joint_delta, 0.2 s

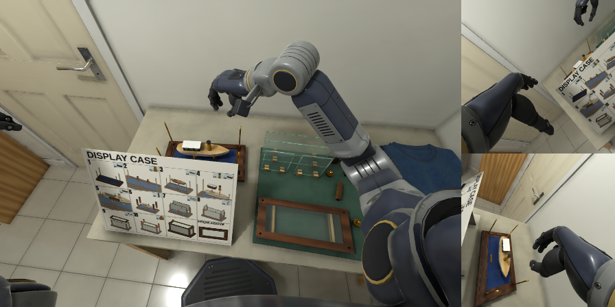R joints 33 56 -55 109 51 -81 6, 502 -51 1121, 19 10 -98, 70 68 21, 24, tips 15 27 124, 24 66 125, 6 66 125, -10 40 66, -21 39 60. L joints 93 67 -44 102 98 -94 -27, 381 407 1192, 18 -11 -98, -85 49 -21, 96, tips 15 12 123, 21 -106 124, 4 -106 125, -13 -107 122, -28 -104 102. Torso joints 660. Base. Head -9 56. Camera 103 -9 1509, 54 -8 -83, -15 -99 0

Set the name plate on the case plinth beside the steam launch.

R608465550527658496328501t500499500i500499500m500500500r500500499l500500500 L500500500499499500499500 B500500500
